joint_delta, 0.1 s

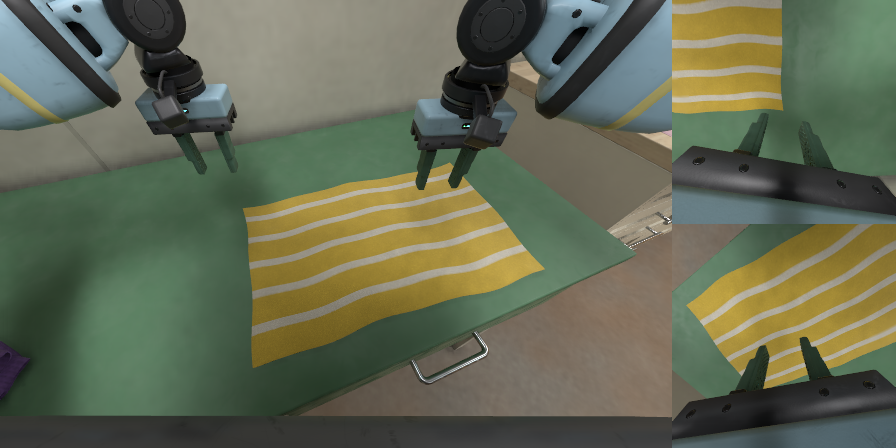R joints 129 35 -84 97 98 -101 60, 522 -164 973, -1 -2 -100, -5 100 -2, 44. L joints 127 37 -82 88 95 -101 56, 563 206 971, 0 -2 -100, -7 100 -2, 44. Torso joints 350. Base. Head 0 51. Camera 209 0 1245, 63 0 -78, 0 -100 0

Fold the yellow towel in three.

R494470499551503513561500 L491498496502492510522500 B500500500
